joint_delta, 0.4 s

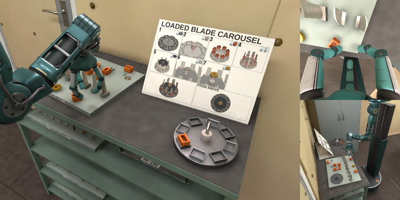R joints 13 -3 116 37 -96 120, 385 -6 84, 0 -1 -100, -55 -83 1, 46, tips 0 -31 152, 27 16 153, -27 16 152. Torso joints 811. Base. Camera -165 -396 523, 77 22 -59, 30 -95 4

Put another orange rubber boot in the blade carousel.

R402523456508509478499t500500500i500500500m500501500 B500500500
